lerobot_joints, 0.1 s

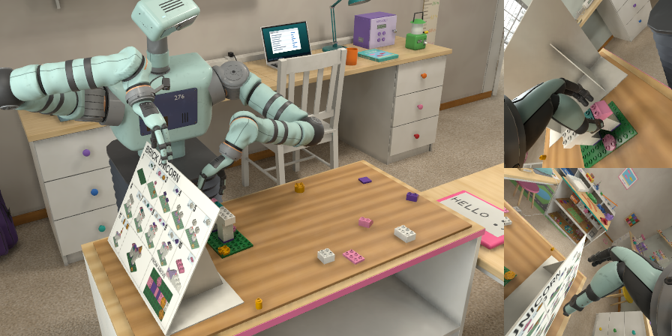R joints 120 73 -77 117 -128 97 -137, 515 -153 332, 3 0 -100, 100 0 3, 81, tips 13 -10 103, 18 89 104, 3 89 105. L joints 62 42 -44 122 99 -86 20, 403 10 119, 1 -3 -100, -8 100 -3, 36, tips 13 -15 104, 20 -64 105, 5 -64 105. Torso joints 174. Base. Camera 1528 -441 797, -80 41 -45, 47 88 -4
{"right_j1.pos": 120.4, "right_j2.pos": 73.3, "right_j3.pos": -77.1, "right_j4.pos": 116.6, "right_j5.pos": -127.5, "right_j6.pos": 97.5, "right_j7.pos": -137.2, "right_grip.pos": 100, "right_thumb_x.pos": 12.6, "right_thumb_y.pos": -10.3, "right_thumb_z.pos": 103.3, "right_index_x.pos": 17.8, "right_index_y.pos": 89.0, "right_index_z.pos": 104.3, "right_middle_x.pos": 3.4, "right_middle_y.pos": 89.5, "right_middle_z.pos": 105.3, "left_j1.pos": 62.4, "left_j2.pos": 42.3, "left_j3.pos": -44.4, "left_j4.pos": 122.3, "left_j5.pos": 99.3, "left_j6.pos": -86.0, "left_j7.pos": 20.0, "left_grip.pos": 45, "left_thumb_x.pos": 12.7, "left_thumb_y.pos": -14.9, "left_thumb_z.pos": 104.2, "left_index_x.pos": 19.9, "left_index_y.pos": -63.9, "left_index_z.pos": 105.1, "left_middle_x.pos": 5.2, "left_middle_y.pos": -64.1, "left_middle_z.pos": 104.6, "t1.pos": 173.5, "forward.pos": 0.0, "left.pos": 0.0, "turn_left.pos": 0.0}

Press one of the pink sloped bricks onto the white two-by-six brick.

{"right_j1.pos": 120.4, "right_j2.pos": 73.2, "right_j3.pos": -77.2, "right_j4.pos": 116.6, "right_j5.pos": -127.6, "right_j6.pos": 97.5, "right_j7.pos": -137.1, "right_grip.pos": 100, "right_thumb_x.pos": 12.6, "right_thumb_y.pos": -10.2, "right_thumb_z.pos": 103.3, "right_index_x.pos": 17.8, "right_index_y.pos": 89.0, "right_index_z.pos": 104.3, "right_middle_x.pos": 3.4, "right_middle_y.pos": 89.5, "right_middle_z.pos": 105.3, "left_j1.pos": 60.4, "left_j2.pos": 49.7, "left_j3.pos": -40.6, "left_j4.pos": 126.5, "left_j5.pos": 102.3, "left_j6.pos": -85.1, "left_j7.pos": 21.3, "left_grip.pos": 55, "left_thumb_x.pos": 12.8, "left_thumb_y.pos": -11.4, "left_thumb_z.pos": 104.1, "left_index_x.pos": 19.9, "left_index_y.pos": -66.7, "left_index_z.pos": 105.1, "left_middle_x.pos": 5.2, "left_middle_y.pos": -67.0, "left_middle_z.pos": 104.6, "t1.pos": 173.6, "forward.pos": 0.0, "left.pos": 0.0, "turn_left.pos": 0.0}
